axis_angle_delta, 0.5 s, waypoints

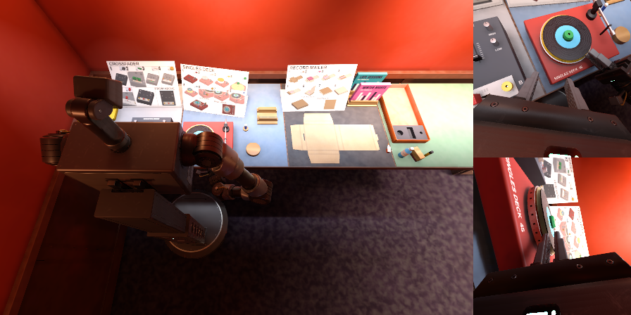R 300 -167 99, 91 41 -6, 6 2 100, 10. L 264 9 187, 50 -36 -79, -57 -82 1, 52. Base. Camera -271 -370 1273, 41 1 -91, 1 -100 -1

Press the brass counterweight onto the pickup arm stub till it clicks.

right position: -4.3 -1.1 2.2; rotation: 0.41 0.84 0.36 0.1; gripper: 1.0
left position: 0.0 0.0 0.0
base: 0.0 0.0 0.0
